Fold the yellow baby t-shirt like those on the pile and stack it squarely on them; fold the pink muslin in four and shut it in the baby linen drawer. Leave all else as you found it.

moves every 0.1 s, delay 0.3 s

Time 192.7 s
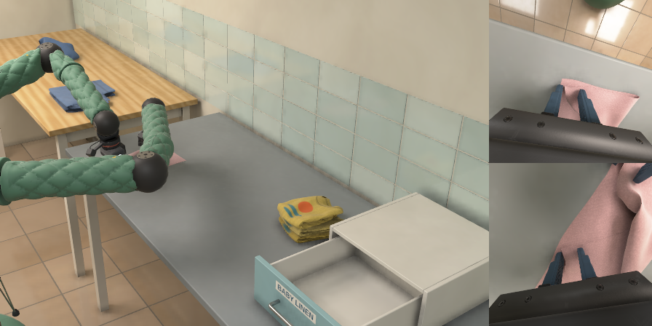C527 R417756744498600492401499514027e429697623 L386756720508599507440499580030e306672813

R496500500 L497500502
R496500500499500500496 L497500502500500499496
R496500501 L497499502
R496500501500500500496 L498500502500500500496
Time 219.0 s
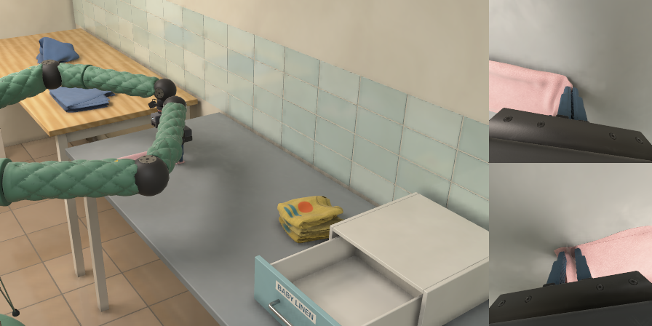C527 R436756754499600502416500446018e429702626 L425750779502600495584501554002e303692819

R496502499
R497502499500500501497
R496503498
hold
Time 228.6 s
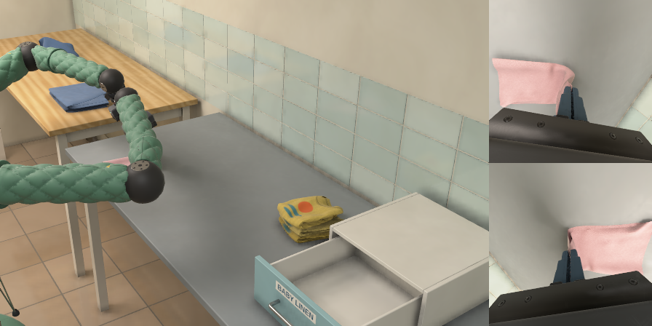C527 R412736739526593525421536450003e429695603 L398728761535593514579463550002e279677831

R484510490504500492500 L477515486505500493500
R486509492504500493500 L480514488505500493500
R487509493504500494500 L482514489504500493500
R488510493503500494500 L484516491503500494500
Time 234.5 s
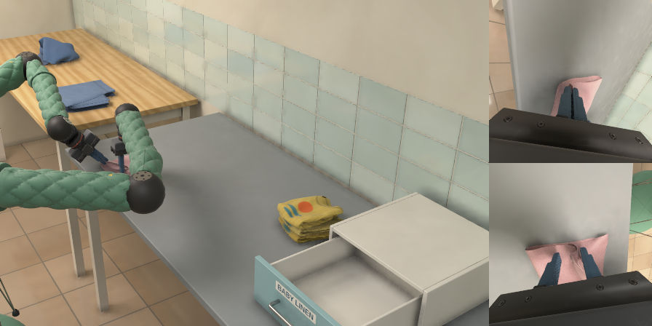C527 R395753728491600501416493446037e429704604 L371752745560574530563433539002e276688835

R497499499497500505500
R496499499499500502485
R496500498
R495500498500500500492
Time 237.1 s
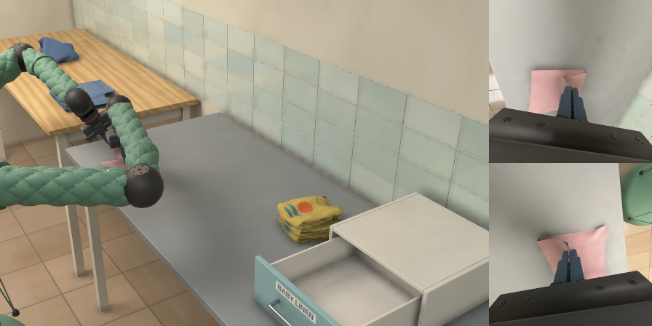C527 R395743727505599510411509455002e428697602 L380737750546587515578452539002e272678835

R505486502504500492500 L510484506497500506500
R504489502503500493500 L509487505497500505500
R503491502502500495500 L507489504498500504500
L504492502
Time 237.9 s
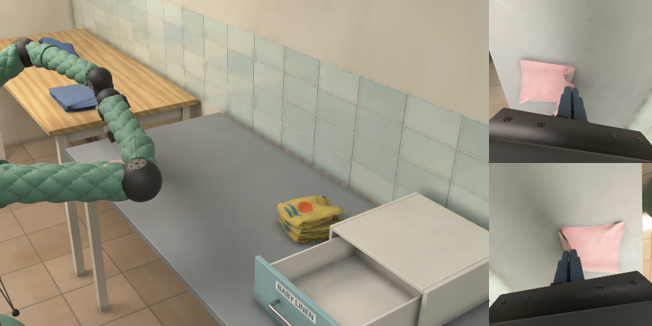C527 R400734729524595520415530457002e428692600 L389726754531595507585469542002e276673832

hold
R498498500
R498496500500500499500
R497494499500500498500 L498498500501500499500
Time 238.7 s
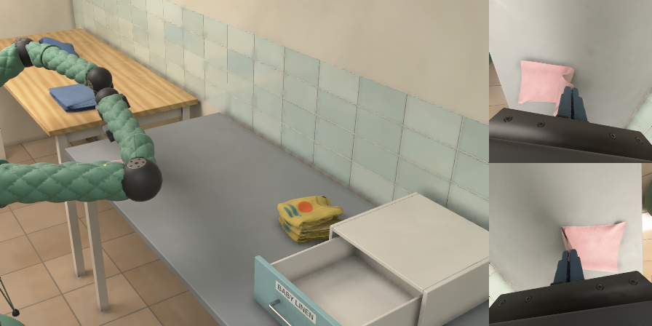C527 R399733728526594520415532458002e428691600 L389726754532594508585468542002e276673832

R488514495503500493500 L487513495503500493500
R486517493504500493500 L486517494504500492500
R486518493504500492500 L485518494504500492500e495510504
R488517494504500492500 L486516493504500492500e496509504
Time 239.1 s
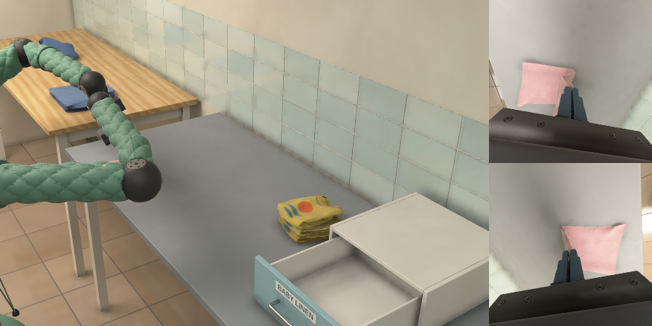C527 R397735727533591523418540459002e428692599 L386728753538592511582460541002e274674833

R488517495504500492500 L486515493504500492500e496512505
R489515495504499492500 L486516494504500492500e497513504
R491514496503500492500 L486515495504500493500
R493511496503500492500 L487515495504500493500
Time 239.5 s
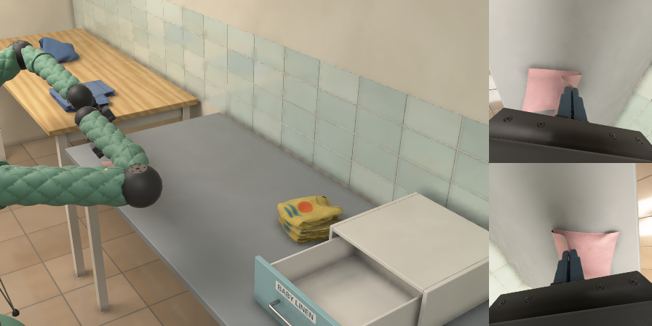C527 R392743724543586529423551462002e428696598 L380736750549586517577449539002e271677835

R493509497503500493500e501506504 L488514495503500493500
R494507498503500493500 L489513495503500493500
R495505498503500494500 L490512496503500494500
R497503499503500495500 L491511496503500495500
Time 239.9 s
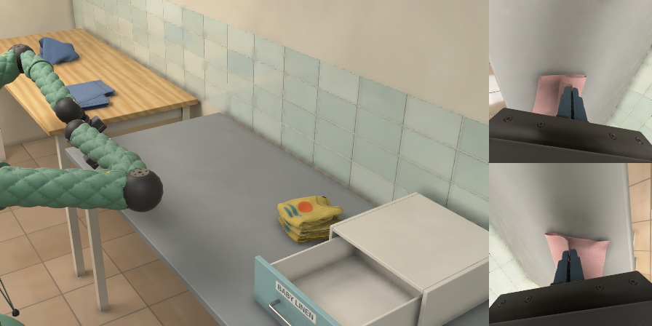C527 R388749722552579533430562465002e428699600 L375743748557579521571439535002e270681836

R498502499502500496500 L492509496502500496500
R497501499501500497500 L493509496501500497500
R497500499501500498500 L494508497501500498500
R498500499501500498500 L495505498501500498500
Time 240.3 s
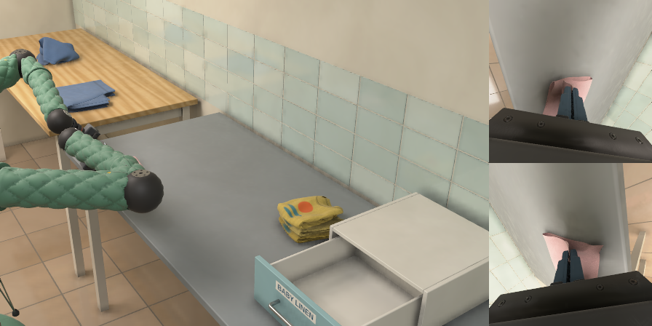C527 R387752722558573536435568468002e429701601 L371748746564573524566432533002e270687837

hold
hold
hold
R501497501500500500510 L501498501500500500510
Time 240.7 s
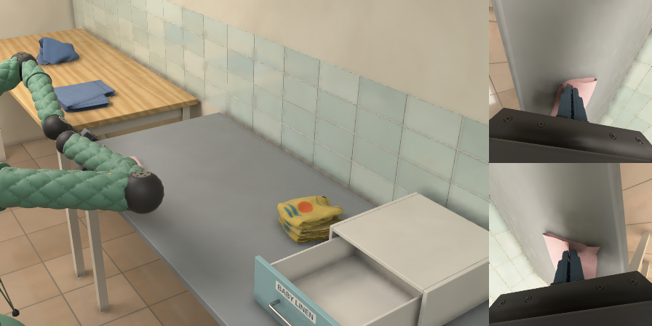C527 R386752721560570538437571469002e429702602 L369751745566571525563430532002e270690837

R503496502500500500516 L503497502500500500515
R504495502 L503496502
R503495502500500500509 L502495501500500500517e501497499
R501494501 L501494500
R498493500 L499493500
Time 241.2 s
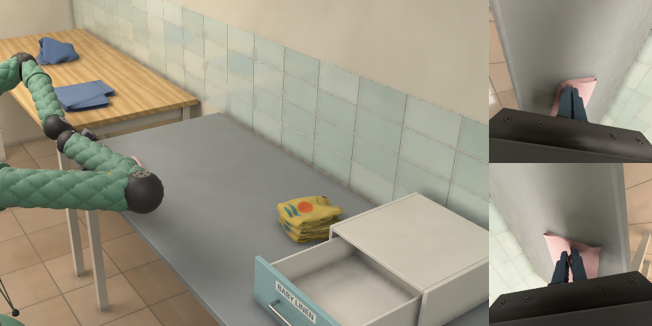C527 R387752722560570538437571469018e429702601 L370751745566571525563430532007e270690837

R495492497 L495493499
R491491495 L492491497
R489490494 L490490496
R488489494499500501500 L490488496500500501504
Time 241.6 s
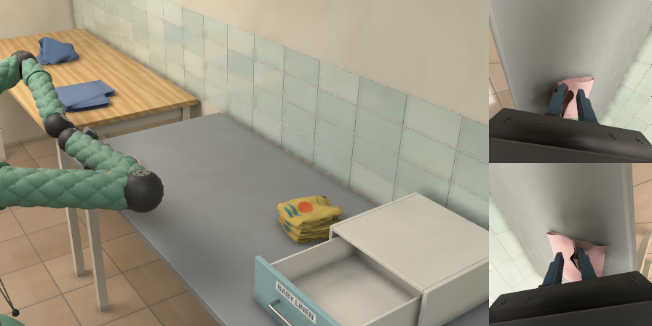C527 R388750722560570537437571469027e429701601 L371749746566571525564430532024e270688837

R489488494498500504500 L491487497498500504500
R490486495496500507503 L493487498497501507505
R492486495496500509500 L496486499496501508500
R492486496496500509500 L497486499496500508500
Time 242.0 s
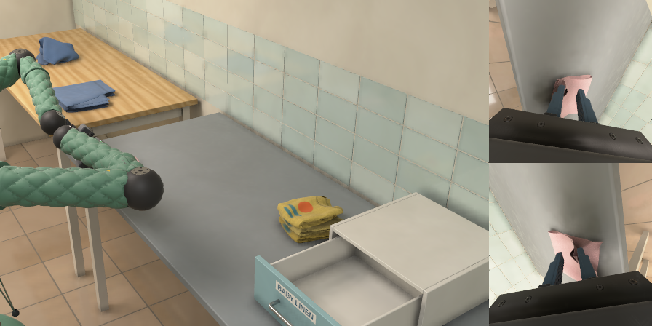C527 R385746720560571537436570468027e429699601 L368746745566571525564430532024e269686837

R493487496496501508500 L497487499496500508500e498488498
R495488498497500506500 L497488499497500506500
R497492499
R498496499499500501500 L498497500500500501500
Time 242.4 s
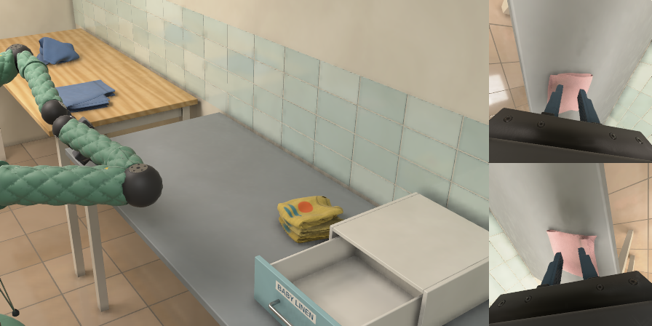C527 R381741718551579533429561465030e428696600 L366741744558579521571439535029e267681837

hold
hold
R504498502499500503500 L505498501498500503503
R509497505498500505503e500500494 L511497503497500506504
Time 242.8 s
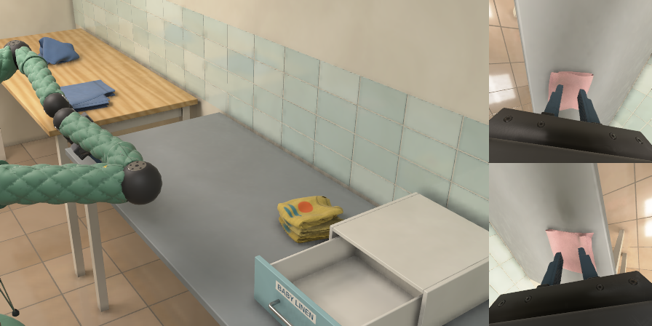C527 R380738717547583531426556463030e428693599 L365738744553583519574444536029e267677837

R514497506497500508500e498498495 L515497505496500508500
R515497507496500509505e499502497 L516498506495500508500
R517497508495500510500e500504498 L518498507495500509500
R518498509495500511500 L520498507495500511504
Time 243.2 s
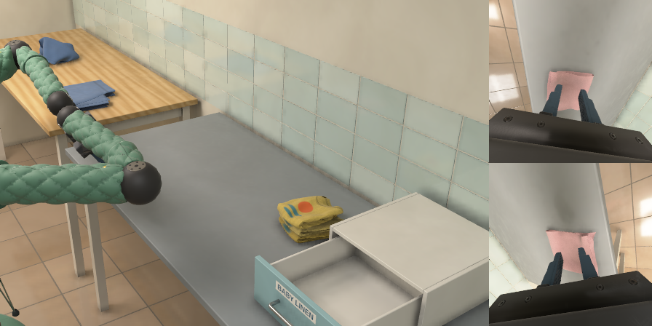C527 R382738718544585529423552462030e428693598 L368737744549585517577448538033e268677836

R519498509495500512500 L521498508494500512500
R519498508494500512504 L521499508494500512500
R519499509494500512500 L521500507494500512500
R519502509494500511500 L520502507494500512504
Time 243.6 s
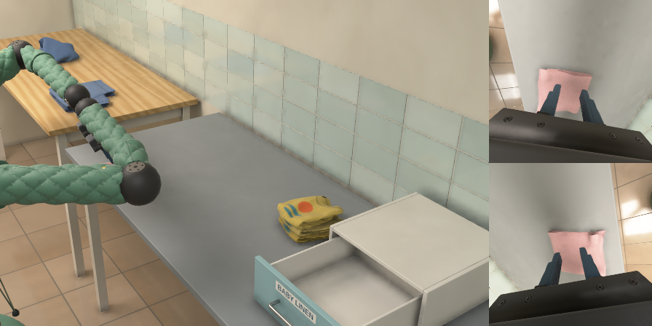C527 R390737722530593523417537459035e428693597 L376737747537592510583463541037e272677835

R518507508494500511500 L519507507495500511500
R517511508494500511504 L519511507495500511500e523510490
R515513507494500510500 L517513505496500511500e523512490
R513514506495500509500 L515514505496500510503e521514491
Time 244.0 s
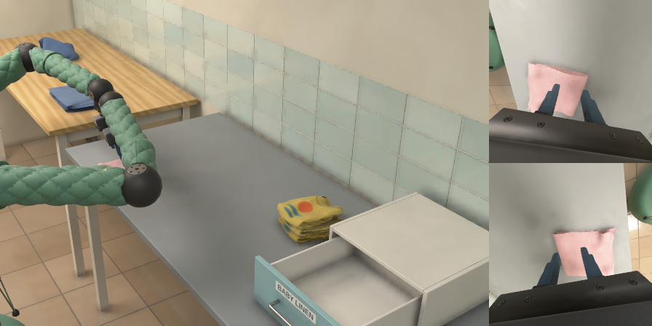C527 R398738725513598514412518457039e428695598 L385738751519598502588482543041e279679832

R511513505496500507500 L512513504497500508500
R509511504496500506500 L509510504498499506500
R504505503 L505506502498500503500
R500500501 L501501501499500501500
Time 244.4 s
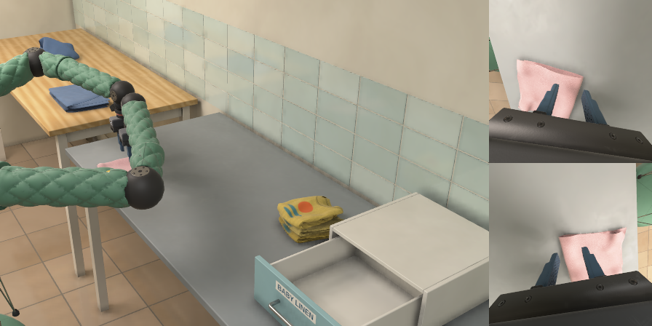C527 R405744728498600506410501456043e429699602 L393744753503600495590500544044e288683828

hold
hold
R499502500500500501497 L499503500501500500496
R499506501499500501492 L500507501501500501491
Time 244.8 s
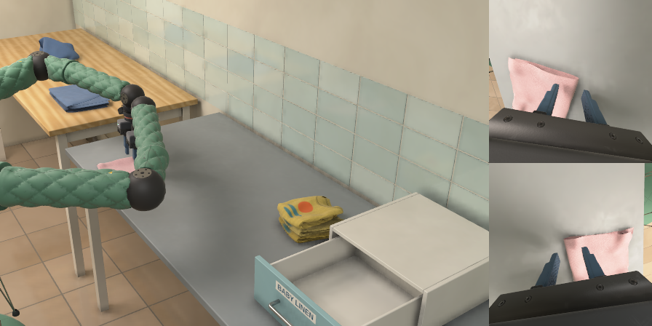C527 R408747730492600502411494456043e429701604 L396747754497600492590507544044e291685826

R499509501e501505507 L501509501
R499509501498500501496e501504507 L501509501500500502488
R499508500 L500508500
R499507499 L500507500500500501500
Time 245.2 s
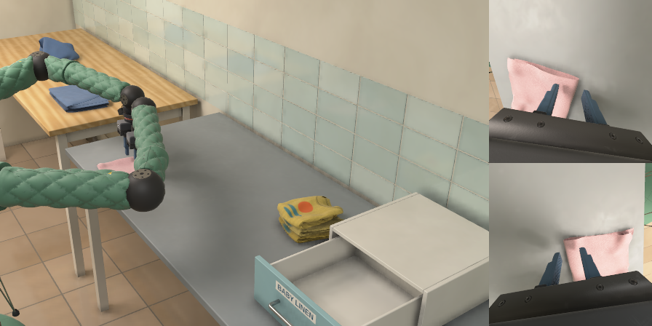C527 R408749729492600502411493456035e429702604 L396749754496600493590507544043e292686826

R499503499 L499503500
hold
R498498500499500500500
hold
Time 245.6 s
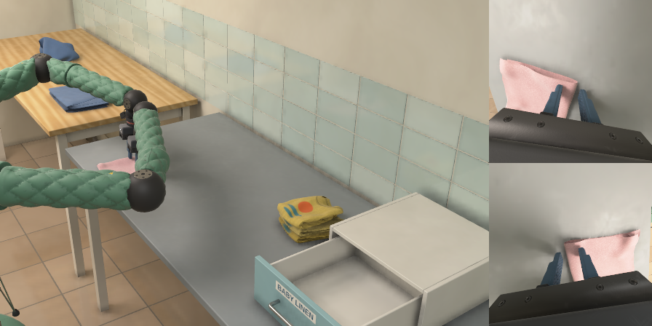C527 R408753730491600500411491456031e429703604 L397753754494600493589509544031e293687825

hold
hold
R499500500 L499499500
L499500500
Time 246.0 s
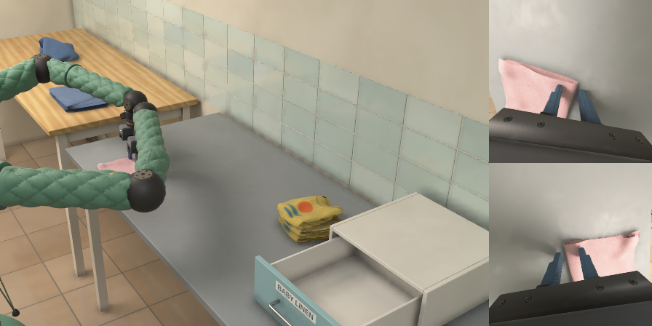C527 R408753729490600499411491456031e429703605 L397753754494600493589509544031e293688826

R499501501 L499501500
R498501501 L499502500
R498501500
R498500500 L498501500
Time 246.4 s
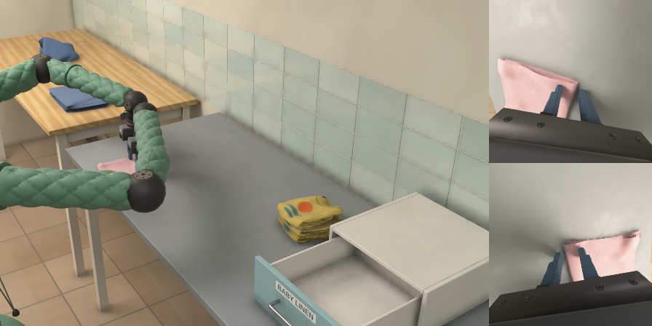C527 R408753729490600499411491456031e429703605 L397754754494600493589509544031e293688825

R499500500 L498501500
R499501500 L498501500
R499501500 L499501500
R498501500500500500494 L499501500500500500494
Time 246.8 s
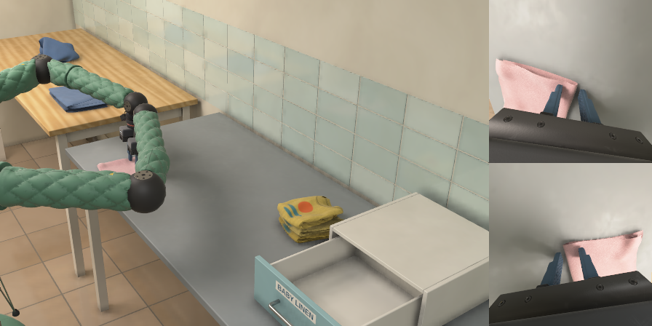C527 R408754730490600499411491456031e429703605 L397755754494600493589509544031e293688826

R497500499 L498500499
R496499499500500500488 L496498499500500500489
R496498499 L495498498
R496499499500500500493 L496499499500500500493
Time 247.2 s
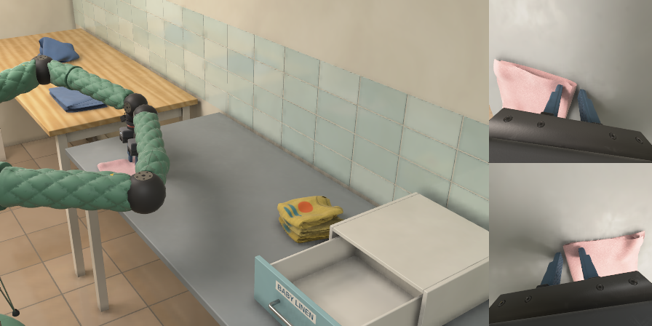C527 R408756729490600499411491456031e429704605 L397756754494600493589509544025e294689826

R496499498 L496500499
R495500498500500500494 L496501498500500500494
R495500499500500500494 L495501498500500500494
R496501499500500500495 L495501498
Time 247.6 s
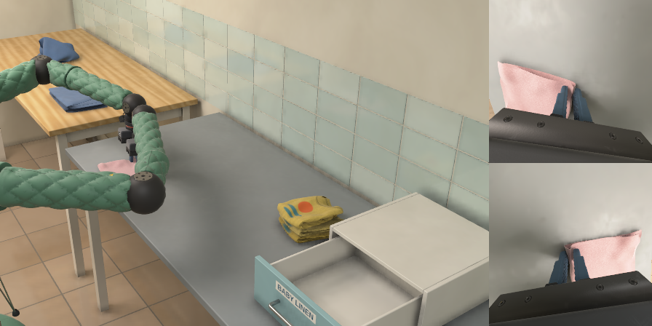C527 R407755729490600499411491456013e429704604 L395756754494600493589509544012e293689826

R496500499 L496501499
hold
hold
R498501500 L498501500
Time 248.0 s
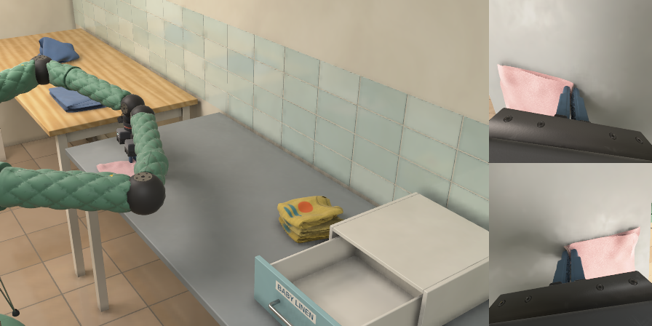C527 R406755728490600499411491456004e429704604 L394756753494600493589509544005e293690826

hold
hold
hold
hold
hold
hold
hold
hold
L499499500
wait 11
L499499500500500500505
hold
hold
hold
L498499500500500500490
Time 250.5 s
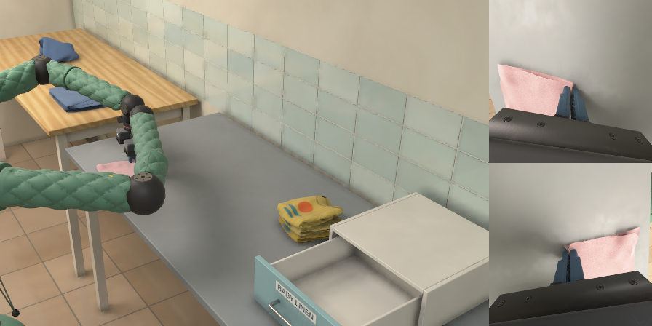C527 R405755728490600499411491456003e429704604 L394756753493600493589509544005e293690826

hold
hold
hold
hold
hold
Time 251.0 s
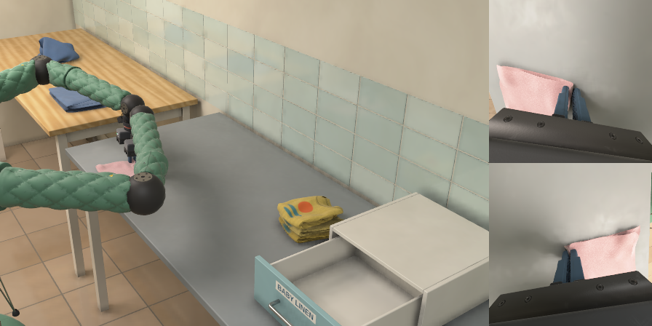C527 R405755728490600499411491456003e429704604 L394756753493600493589509544004e293690826

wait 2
R494495498500500499500 L495494498500500498500
R490488495501500498500 L490488496
R487481494 L487482495501500497500
R486478494502500498500 L486479495
R487476495502499498500 L486477495500499497500
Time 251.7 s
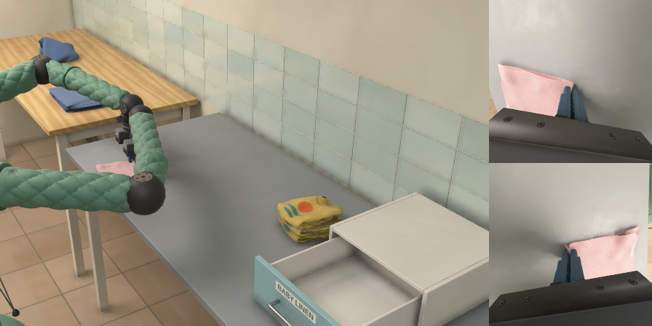C527 R404755728491600500411492456003e429704604 L393755752494600493589508544003e292689826

R487475494502500498500 L487476494500500497500e494491502
R487472494501500498500 L487472494e493486502
R488469494 L487470494500500498500
R488466494500500499500e499484503 L487467494
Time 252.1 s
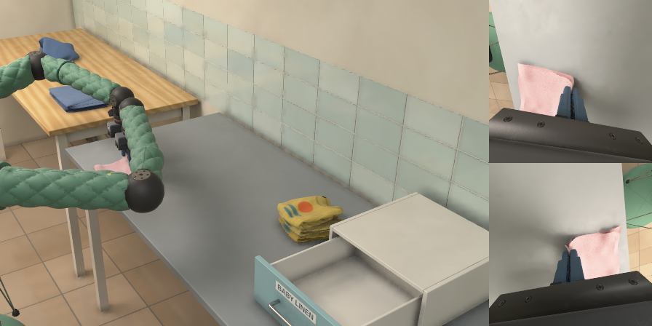C527 R399746725494600503411496455003e429701601 L388747750499600494589504545003e288686828

R488465495501500498500 L487465494501500499500
R491464495 L489465494501500499500
R494464494500500499500 L492464494501500498500e498483498
R498467494500499499500 L496467494501499499500e502484496
